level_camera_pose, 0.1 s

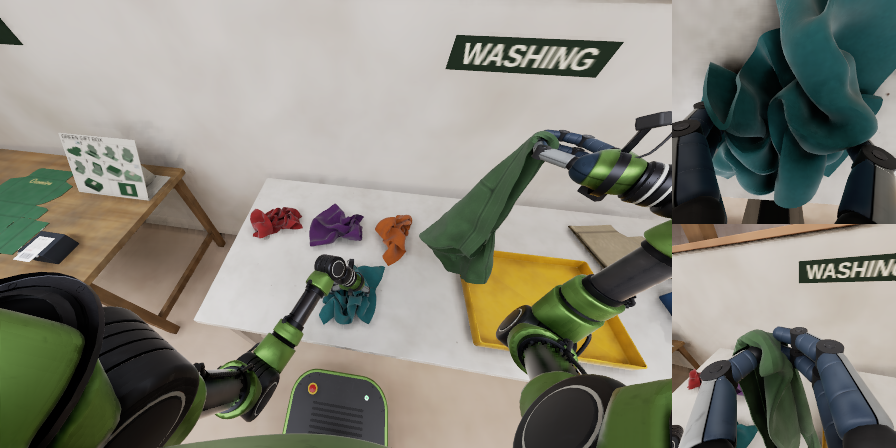R 400 249 393, -15 17 97, 99 0 15, 0, tips 0 -15 143, 12 -3 144, -12 -4 145. L 52 861 339, 0 100 9, 99 1 -14, 115, tips 0 66 146, 12 -66 147, -12 -67 146. Base. Head 8 52. Camera 889, 0 79 61, 100 0 0
R600562348485517597599500515000t500500500i500500500m500500500 L513715335500600509599501486115t500500500i500500500m500500500 B500500500 E500500

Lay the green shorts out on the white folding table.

Rt500525486i500482489m500480487 L513716335501600509599500486105t500495500i500505500m500506501
